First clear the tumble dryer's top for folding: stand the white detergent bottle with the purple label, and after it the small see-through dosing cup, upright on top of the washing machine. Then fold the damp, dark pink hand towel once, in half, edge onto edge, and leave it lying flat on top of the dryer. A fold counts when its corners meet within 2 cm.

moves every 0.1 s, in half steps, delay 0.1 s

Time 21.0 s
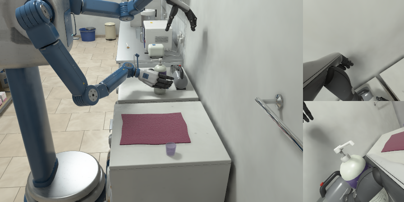C528 R527681680578534553556500417095t521508677i530624678m506624678r482625673l462625656e410666575 L546593665500600500400500492136t521515675i530351677m506351678r482350673l460353646e454582744

R489498491t500496500i500504500m500504500r500504500l499507498
R469496478t500492500i500507500m500508500r500508500l499511496
R450496464500500500500t500489500i500510500m500510500r500510500l499510496
R436496456t500493500l499508497e466516451
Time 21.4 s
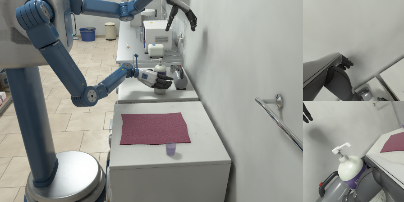C528 R523681677578535553556500417105t521503677i530629678m505630678r482630673l462630654e405668570 L546593665500600500400500492136t521515675i530351677m506351678r482350673l460353646e454582744

R428494452500500500500e464514446
R428496450498500501500e460514445
R430496449498500501500e457514443
R430496445499500502500e459510441
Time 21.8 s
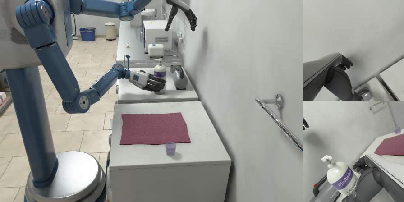C528 R507680666577537552556499417116t521498677i530635678m505635678r482635673l461637651e396671558 L546593665500600500400500492136t521515675i530351677m506351678r482350673l460353646e454582744

R446496432497500505500e465504433
R469496413495498505500e478498421
R495494400494498508500e492490413
R512494393491498511500e502484412
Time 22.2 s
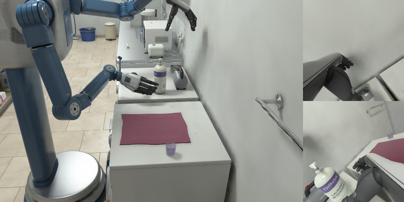C528 R498680653575541552557499418116t521498677i530635678m505635678r482635673l461637651e390672546 L546593665500600500400500492136t521515675i530351677m506351678r482350673l460353646e454582744

R520494393489498513500e509478414
R520494395489500513500e512474416
R520492395489500513500e515470419
R520492395487500514500e515466419
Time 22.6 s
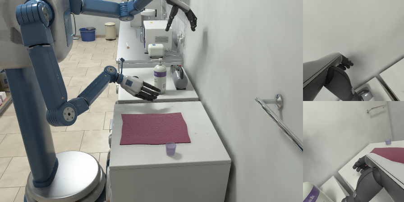C528 R501680630570551550558499419116t521498677i530635678m505635678r482635673l461637651e391667526 L546593665500600500400500492136t521515675i530351677m506351678r482350673l460353646e454582744

R520492395486498516500e517462420
R520490395486498516500e520458424
R520490395485498519500e523454427
R523490396483500519500e524452431
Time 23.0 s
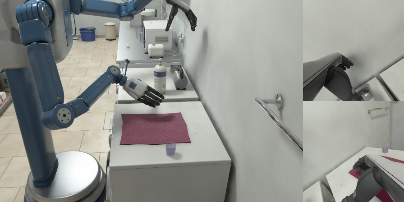C528 R505679607562564545560499420116t521498677i530635678m505635678r482635673l461637651e393659508 L546593665500600500400500492136t521515675i530351677m506351678r482350673l460353646e454582744

R521490398483498519500e525448433
R521492398485498519500e523446435
R521490397485498519500e524442437
R521488397483498521500e523442442
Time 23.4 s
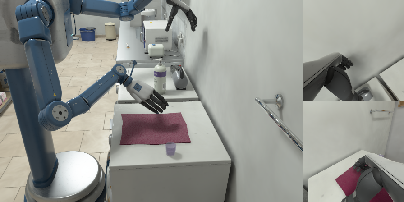C528 R510679581550578537561499421116t521498677i530635678m505635678r482635673l461637651e398644488 L546593665500600500400500492136t521515675i530351677m506351678r482350673l460353646e454582744

R521488397483498521500e521442448
R519490399483498519500e520442453
R521490398483498519500e519442457
R521490398483500519500e518446462
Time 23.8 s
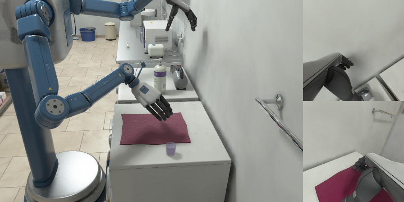C528 R514678561538588530563499422116t521498677i530635678m505635678r482635673l461637651e400634478 L546593664500600500400500492136t521515675i530351677m506351678r482350673l460353646e454582744

R521490398483500519500e517448466
R521492398483498521500
R521494398485498519500
R518500400486498516500
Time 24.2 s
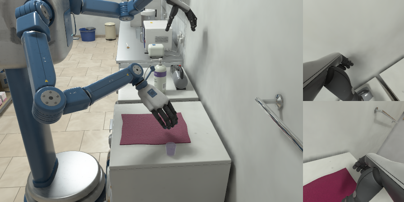C528 R518677537523595519564500423116t521498677i530635678m505635678r482635673l461637651e402622469 L546593664500600500400500492136t521515675i530351677m506351678r482350673l460353646e454582744

R517508404489500511500
R516520408491500507500e497472482
R512526424
R507520444
